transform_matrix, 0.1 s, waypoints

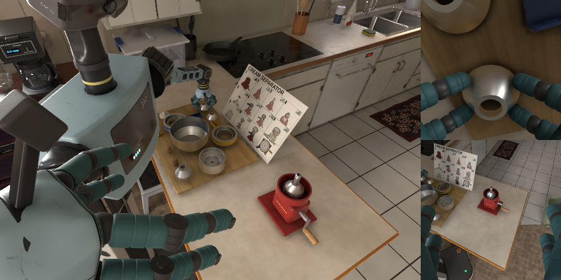R 308 -295 661, 40 75 -53, 89 -45 4, 112, tips 19 -66 131, 19 66 131, -19 66 131, -19 -66 131. L 105 701 18, 0 0 -100, -92 -38 0, 36, tips 19 26 111, 19 -26 112, -19 -26 112, -19 26 112. Base. Camera 385 -415 864, -15 71 -69, 98 21 0
right matrix: 0.206 0.893 0.401 0.308 0.490 -0.449 0.748 -0.295 0.847 0.042 -0.529 0.661; gripper: 0.112; thumb: 0.019 -0.066 0.131; index: 0.019 0.066 0.131; middle: -0.019 0.066 0.131; ring: -0.019 -0.066 0.131
left matrix: 0.381 -0.925 -0.002 0.105 -0.925 -0.381 -0.002 0.701 0.001 0.002 -1.000 0.018; gripper: 0.036; thumb: 0.019 0.026 0.111; index: 0.019 -0.026 0.112; middle: -0.019 -0.026 0.112; ring: -0.019 0.026 0.112
base: 0.000 0.000 0.000

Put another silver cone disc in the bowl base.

right matrix: 0.205 0.893 0.401 0.308 0.489 -0.449 0.748 -0.297 0.848 0.043 -0.529 0.661
left matrix: 0.381 -0.925 0.006 0.105 -0.925 -0.381 -0.002 0.701 0.004 -0.005 -1.000 0.051; gripper: 0.022; thumb: 0.019 0.023 0.110; index: 0.019 -0.019 0.109; middle: -0.019 -0.020 0.110; ring: -0.019 0.020 0.110
